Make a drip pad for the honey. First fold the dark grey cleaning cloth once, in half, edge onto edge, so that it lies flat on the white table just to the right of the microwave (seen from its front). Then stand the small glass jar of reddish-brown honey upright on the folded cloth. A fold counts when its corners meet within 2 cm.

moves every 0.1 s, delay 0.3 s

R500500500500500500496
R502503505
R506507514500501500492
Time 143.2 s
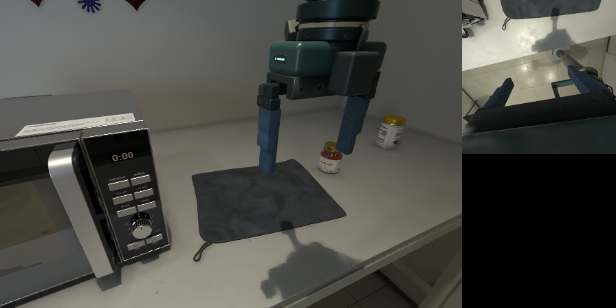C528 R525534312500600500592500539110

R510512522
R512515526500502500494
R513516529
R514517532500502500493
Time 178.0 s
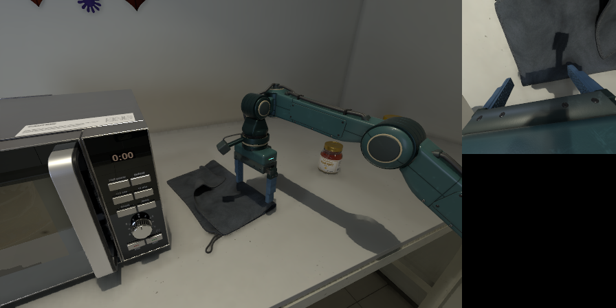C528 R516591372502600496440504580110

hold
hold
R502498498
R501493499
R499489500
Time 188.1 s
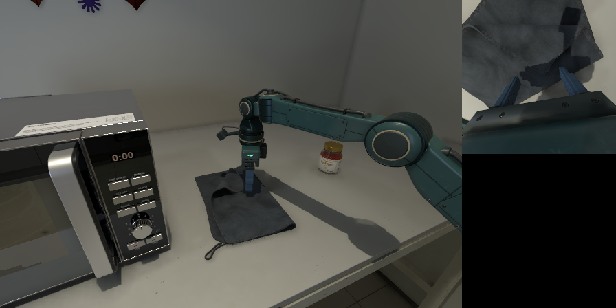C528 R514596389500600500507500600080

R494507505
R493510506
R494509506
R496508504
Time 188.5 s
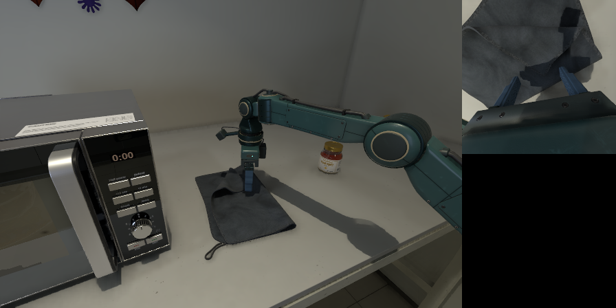C528 R514596390500600500507500600080

R498506502
R499504501
R500503500
R500502500
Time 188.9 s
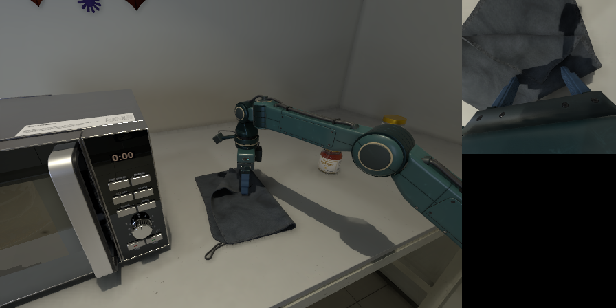C528 R512600392500600500507500600086

hold
hold
R500500500500500500495
hold
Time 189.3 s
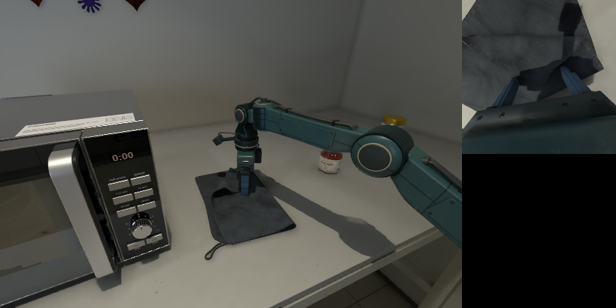C528 R511601392500600500507500600086

R500501500
hold
R500500500500500500494
R500500500
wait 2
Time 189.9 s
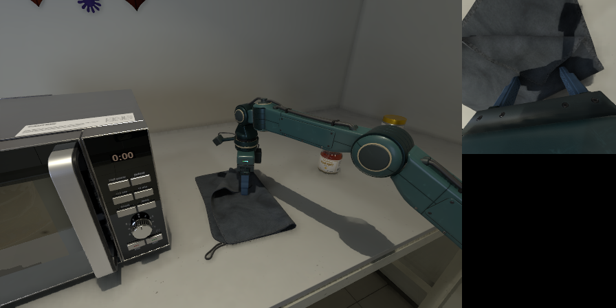C528 R511601392500600500507500600081

R500500500500500500494
hold
hold
hold
R500500500500500500494
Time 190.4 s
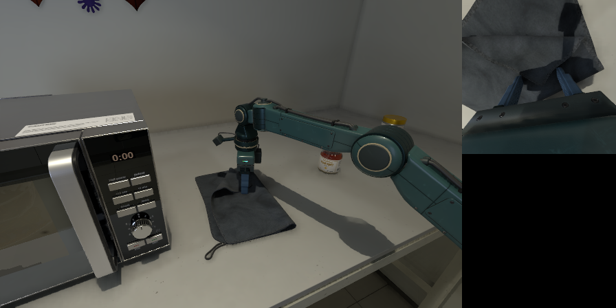C528 R511601392500600500507500600069

hold
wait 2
R500500500500500500494
hold
hold
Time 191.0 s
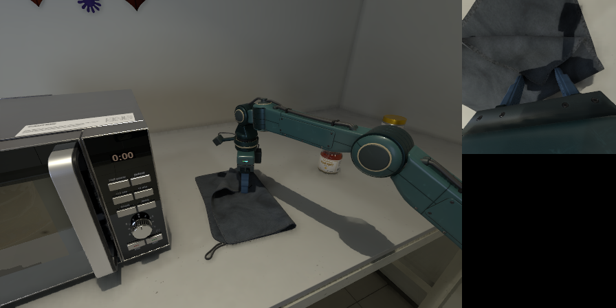C528 R511601392500600500507500600063

hold
R500500500500500500495
hold
hold
hold
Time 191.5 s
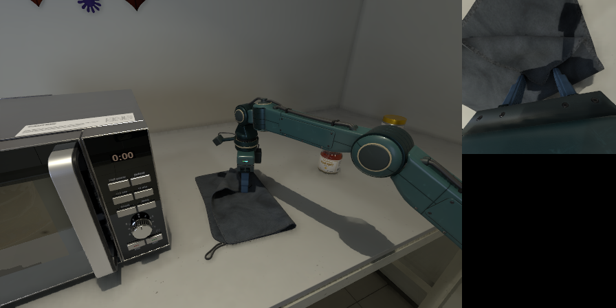C528 R511601392500600500507500600057

R500500500500500500494
hold
hold
hold
R500500500500500500494
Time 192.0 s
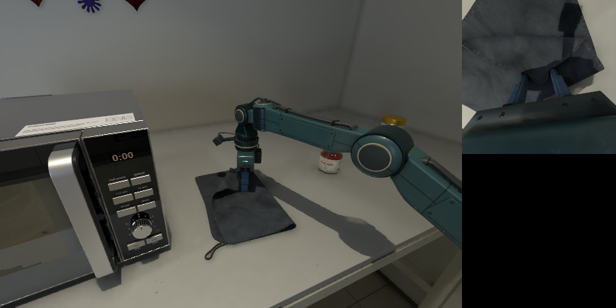C528 R511601392500600500507500600046

hold
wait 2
R500500500500500500494
hold
hold
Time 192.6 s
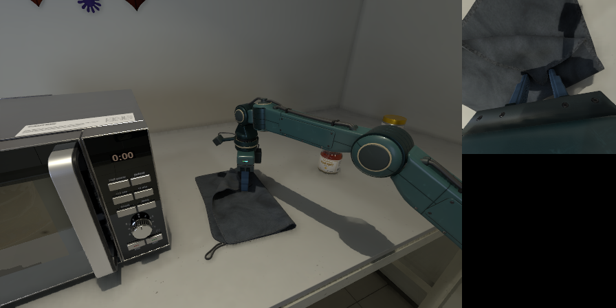C528 R511601392500600500507500600040

hold
R500500500500500500495
hold
hold
hold
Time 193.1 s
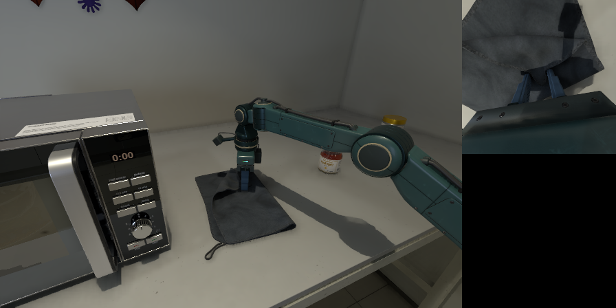C528 R511601392500600500507500600034

R500500500500500500494
hold
hold
hold
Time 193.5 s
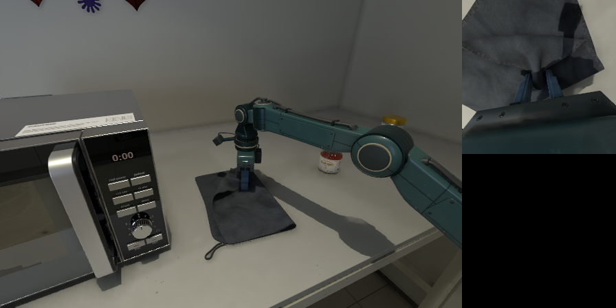C528 R511601392500600500507500600029

R500500500500500500494
hold
hold
hold
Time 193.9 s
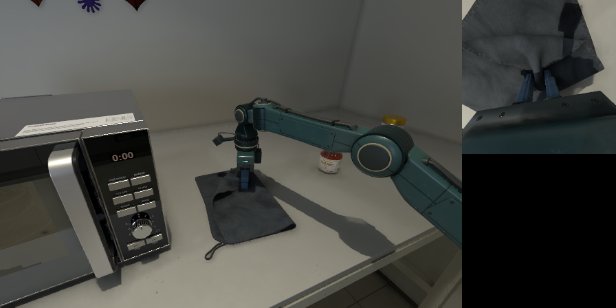C528 R511601392500600500507500600023

R500500500500500500494
hold
hold
hold
R500500500500500500497
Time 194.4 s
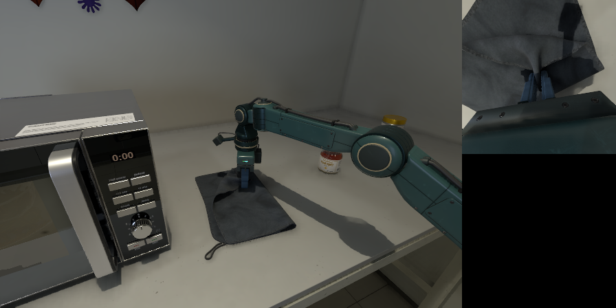C528 R511601392500600500507500600011

hold
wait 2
R500500500500500500495
hold
hold
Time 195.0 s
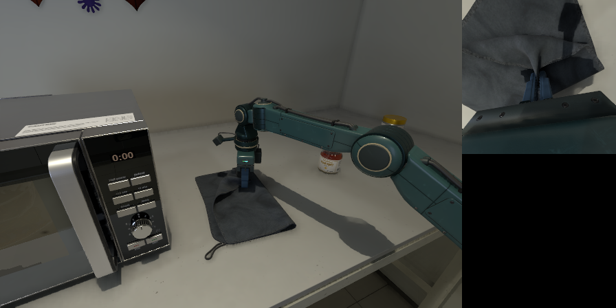C528 R511601392500600500507500600006

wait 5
R499498500500500501500
R498495501501500502500
R497491502503501503500
R495489502505502504500
R492486503506503506500
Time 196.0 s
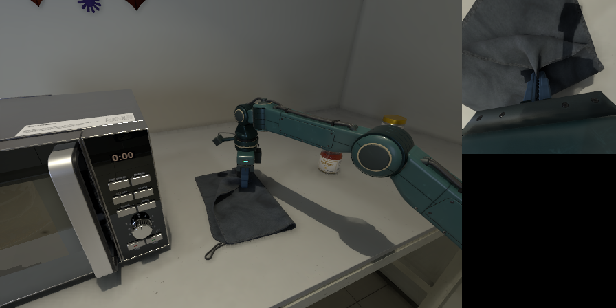C528 R511601392500600500507500600004

R489484504507503507500
R485483506507504507500
R483484506507504507500
R481485506507506508500
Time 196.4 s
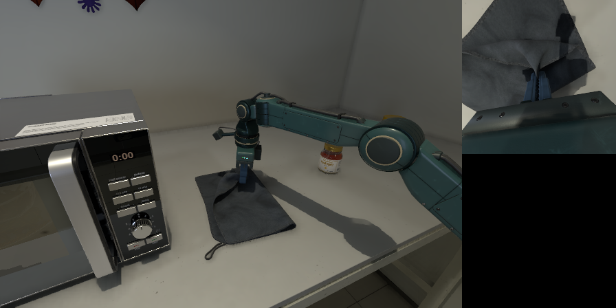C528 R509597393494600506509495599004

R479487506507507509500
R478491507506506509500
R477494508506505509500
R478499507505506508500
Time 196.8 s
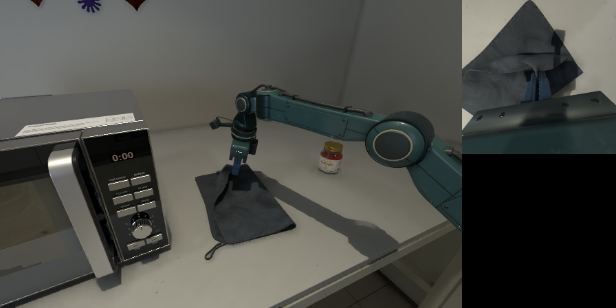C528 R503591395485598516516487598004

R479502506504506508500
R487503504502504505500
hold
R499500501501501501500
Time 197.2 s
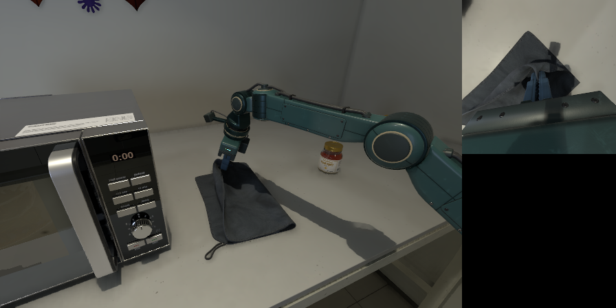C528 R494588398475594525525482595004

hold
hold
hold
hold
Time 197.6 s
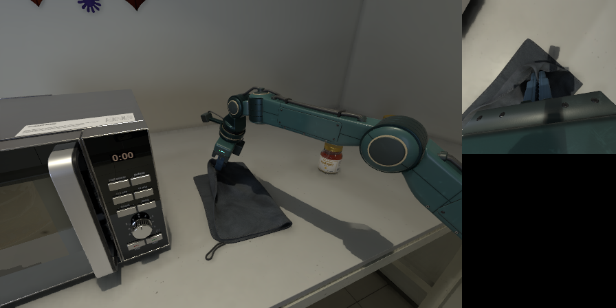C528 R491589399472592527530481594004

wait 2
R500502500499501500500
R499505499
R497508499499502500500
R496509498499502500500
R496509498499502500500
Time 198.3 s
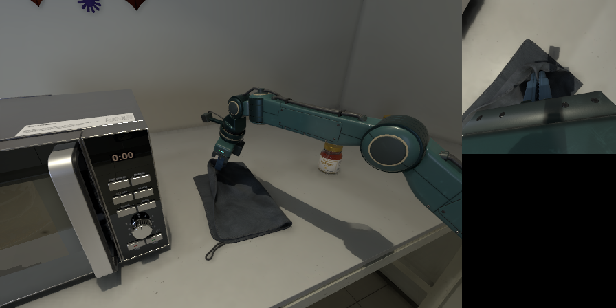C528 R491589399472592528530481593004

R497508499499502500500
R497507499499502500500
R498506499499502500537
hold
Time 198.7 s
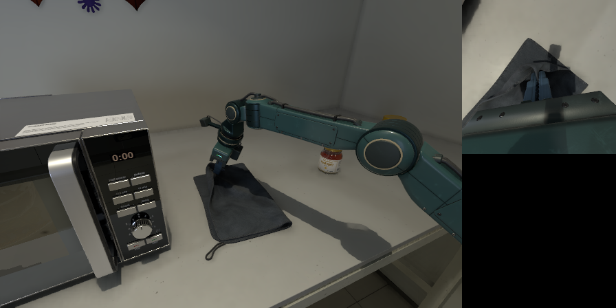C528 R489593398473592527533483593004

hold
hold
hold
hold
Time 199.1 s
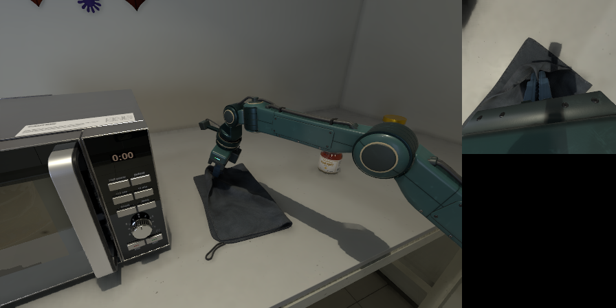C528 R489595398473593526535484592004

hold
hold
hold
hold
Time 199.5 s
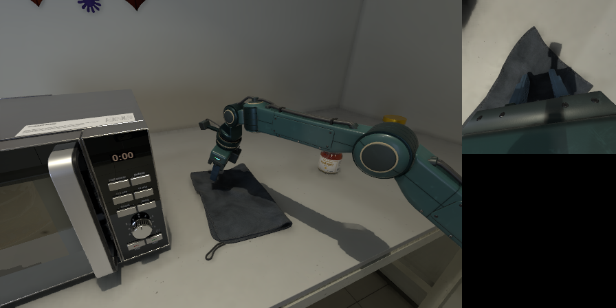C528 R489595398473593526535484592041

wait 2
R498498500500500500504
R497494499500500500510
R497489499
R498483498500500500507
R502480497
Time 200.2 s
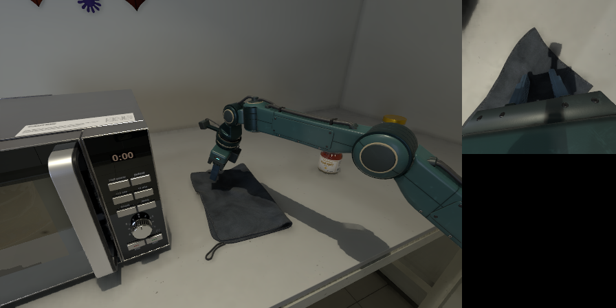C528 R488594398473593526535484592041

R506479496500500500503
R512483496500501501500
R517488496499503501504
R523490495499505501500
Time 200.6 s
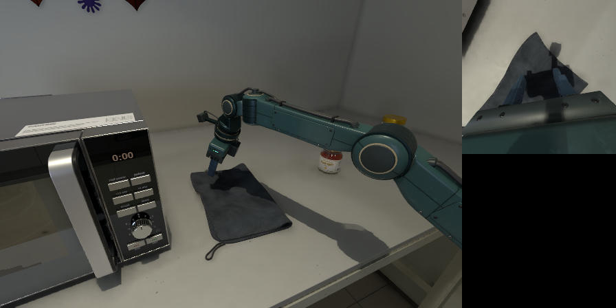C528 R488587397473593526535484592059

R526490494499506501505
R529489494499506501500
R528488495499505500500
R525489495499505500500
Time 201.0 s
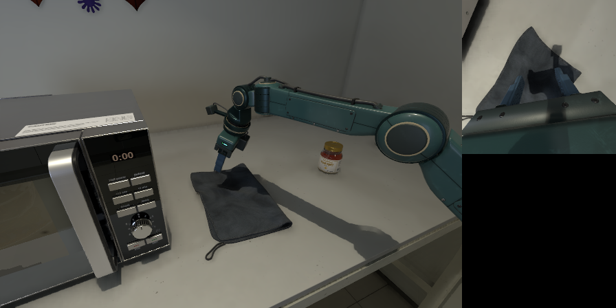C528 R496582395473593527539485591068

R520492495499504500500
R512496497
R504498499500501500506
hold
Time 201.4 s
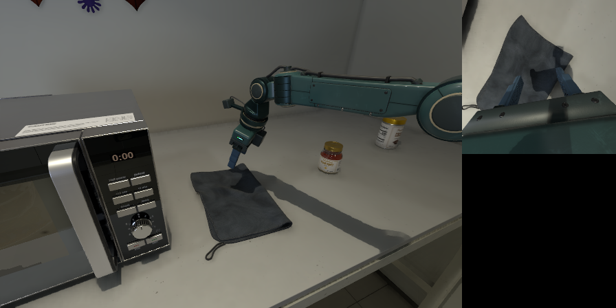C528 R506578393474593527546487588068

hold
R500500500500500500497
hold
hold
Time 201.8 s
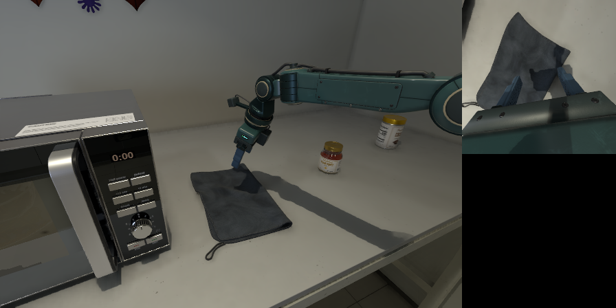C528 R508577392475593528547487587073

R499501496499503500507
R498503493498506500509
R498504490498509500500
R498504490497510500504
R498504488497511500500
R498506487497512500500
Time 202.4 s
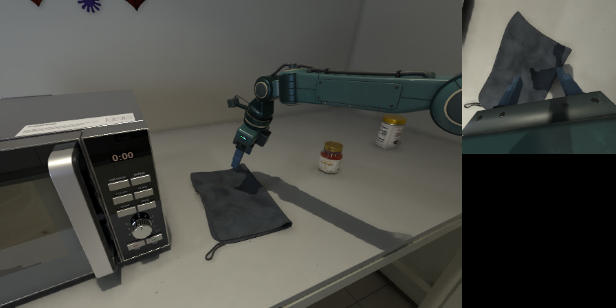C528 R508578391476593527550488586070

R497506486497513500500
R496506485496514501503
R497507484495515500500
R498507483495515500500
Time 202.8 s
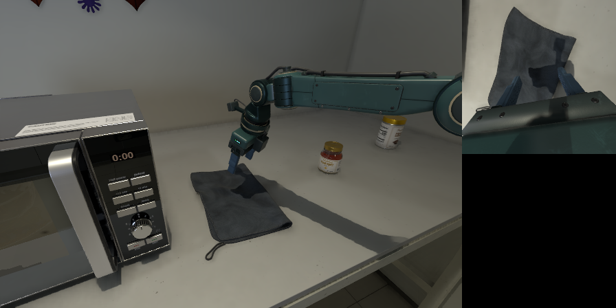C528 R507580387480594527563491577074

R497507483496516500500
R497506483496516500503
R496507482495516500500
R496507482495517500500
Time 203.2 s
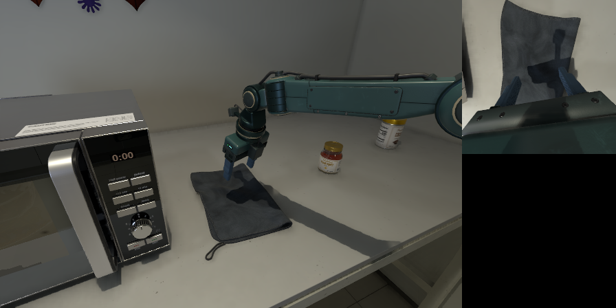C528 R506582380485596525577496564077

R495508481495518500500
R496508481495518500504
R496508481495517500500
R496507481495517500500
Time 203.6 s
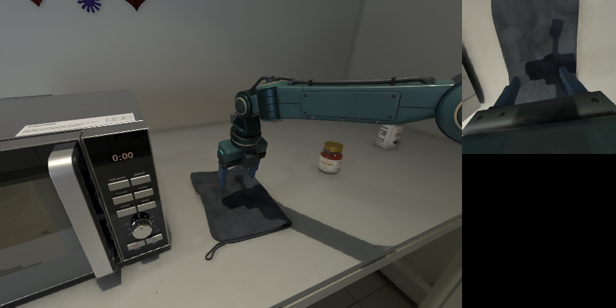C528 R504585373490597522589499545080

R496508481495517500500
R496508481495517501504
R496508481495517501500
R496507481496517500500
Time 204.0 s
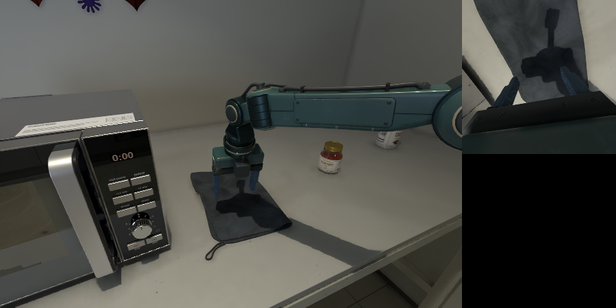C528 R503588366495598518598501522084

R496507482496516500500
R496507483496515500503
R496507484495515500500
R496507483495514500500
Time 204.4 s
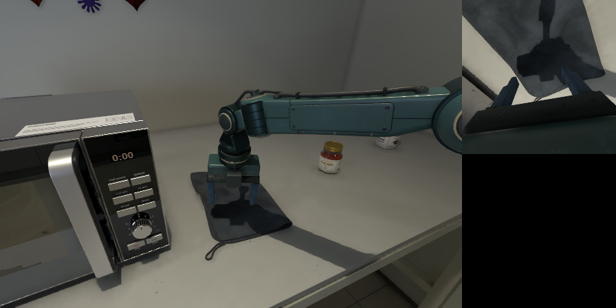C528 R501591358498599512600503498088

R496506484496513501500
R497505486497513501500
R497504487497512500500
R497504488497511500503
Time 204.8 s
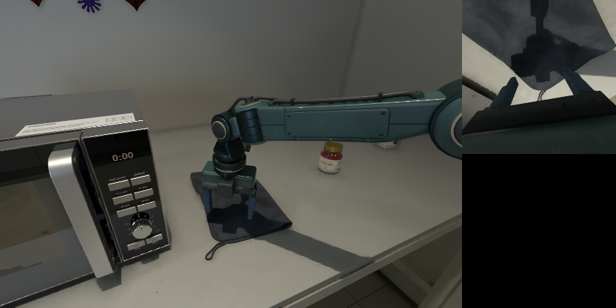C528 R500594352500600507597502478091

R497505489497509500500
R498505491497508500500
R499508495498505500500
R500511499
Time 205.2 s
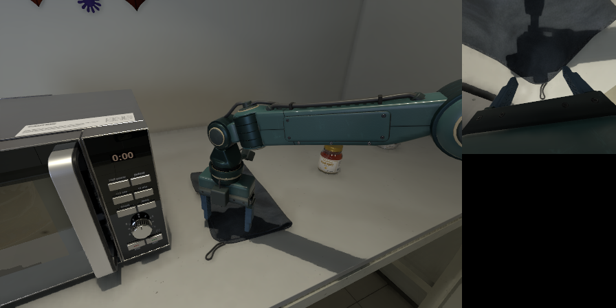C528 R498596346500600503592501462091

R500511500
R500508500
R500504500
R500503500
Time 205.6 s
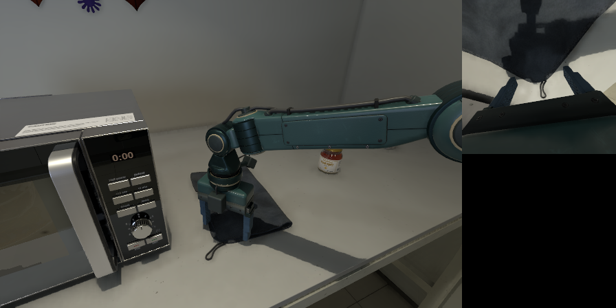C528 R498599344500600500589500455094

hold
hold
hold
R499499500
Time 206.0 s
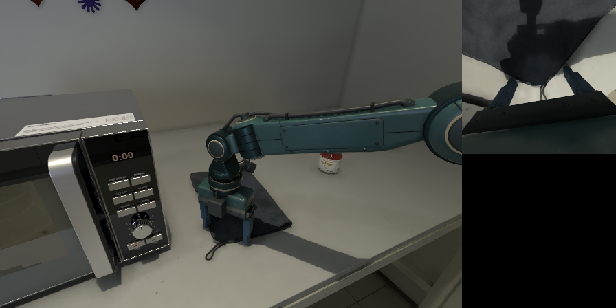C528 R498601344500600500589500455094

R498500500
R498501500
R499503500
hold
hold
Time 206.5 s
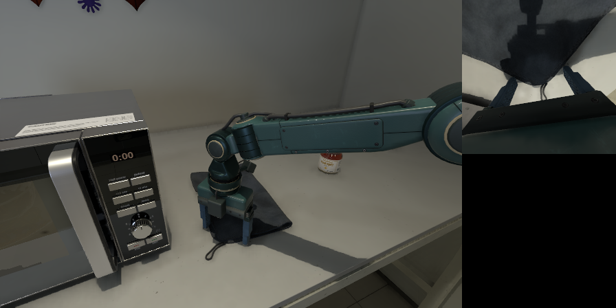C528 R498601344500600500589500455094

hold
R500500500500500500496
hold
hold
hold
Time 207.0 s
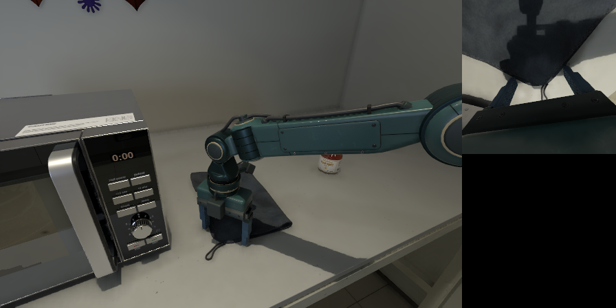C528 R497602344500600500589500455094

R500500500500500500495
hold
R500500500500500500496
hold
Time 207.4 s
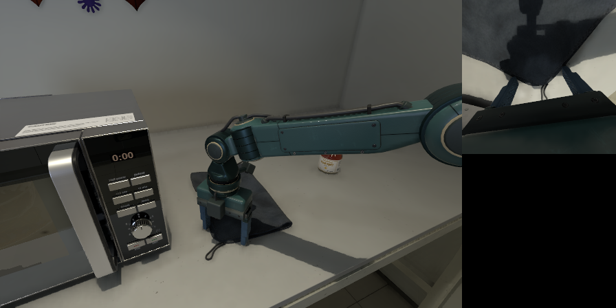C528 R497602344500600500589500455090

hold
hold
R500500500500500500495
hold
hold
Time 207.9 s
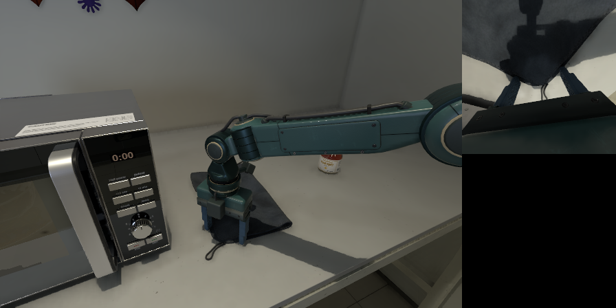C528 R497602344500600500589500455081

hold
R500500500500500500496
hold
hold
hold
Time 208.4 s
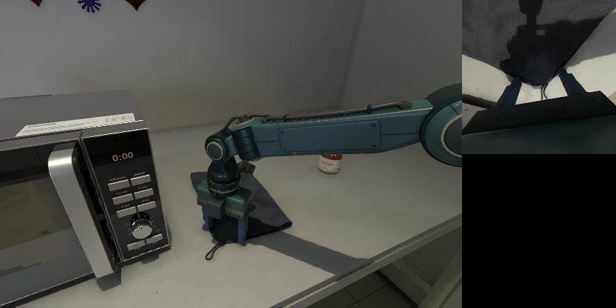C528 R497602344500600500589500455076

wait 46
R500500500500500500495
hold
hold
hold
R500500500500500500495
hold
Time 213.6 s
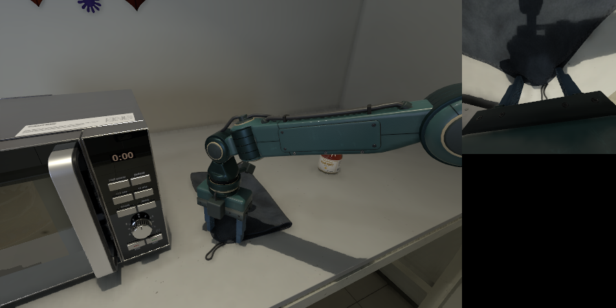C528 R497602344500600500589500455067

hold
hold
R500500500500500500496
hold
hold
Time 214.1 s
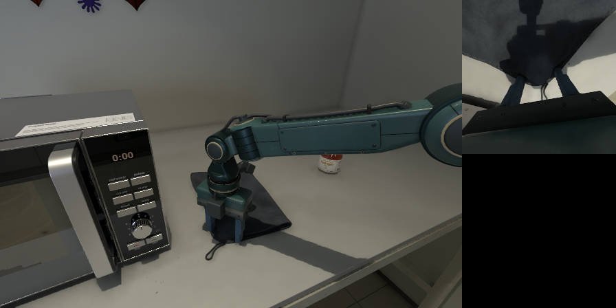C528 R497602344500600500589500455062

hold
hold
hold
R500500500500500500492
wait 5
R500500500500500500493
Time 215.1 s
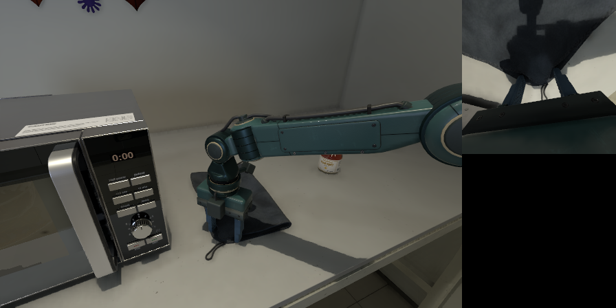C528 R497602344500600500589500455057

hold
hold
hold
R500500500500500500493
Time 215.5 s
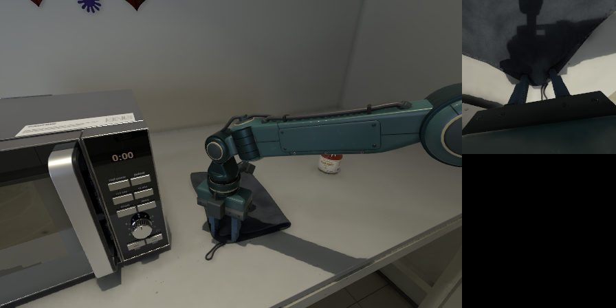C528 R497602344500600500589500455043

hold
hold
hold
R500500500500500500493
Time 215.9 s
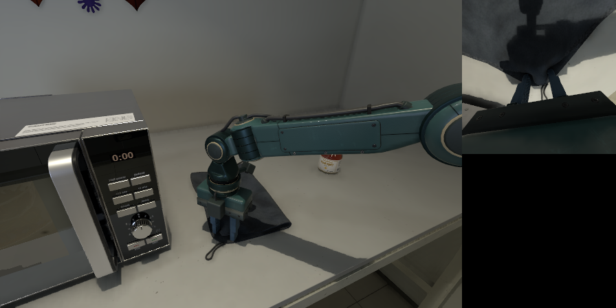C528 R497602344500600500589500455036

hold
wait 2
R500500500500500500493
hold
hold
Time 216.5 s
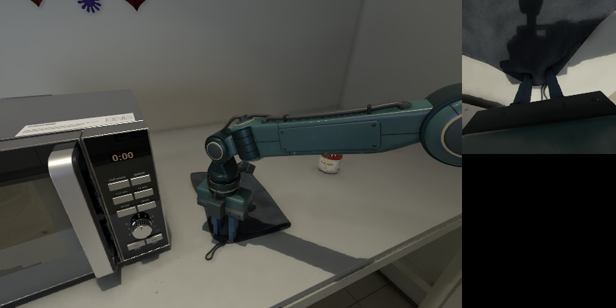C528 R497602344500600500589500455029

hold
hold
hold
R500500500500500500491
R500500501
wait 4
R500500500500500500496
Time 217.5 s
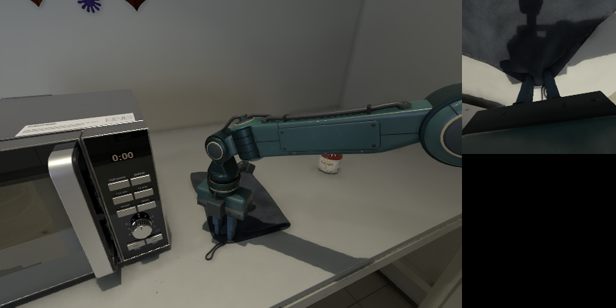C528 R497602344500600500589500455021

hold
R500500501500500500497
hold
hold
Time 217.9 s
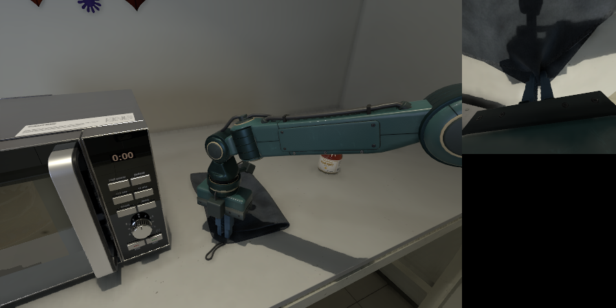C528 R497602344500600500589500455008

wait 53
R501499499
R501498499
R501498498
hold
